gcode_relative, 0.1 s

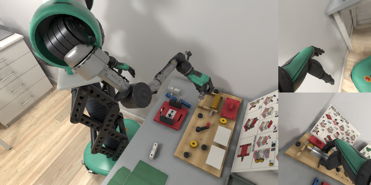R 545 -166 890, 18 -18 -97, 68 -68 26, 25, tips 15 28 124, 25 67 125, 7 68 124, -10 42 56, -22 42 51. L 185 247 744, 0 0 -100, -100 0 0, 96, tips 15 12 123, 21 -106 124, 4 -106 125, -13 -107 122, -28 -104 102. Base. Camera 126 -722 1579, 10 69 -72, 97 -24 -9

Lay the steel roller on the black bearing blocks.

T1 G91 G1 X-24.0 Y-2.8 Z13.5 A0.1 B-0.1 C0.0 S10.1
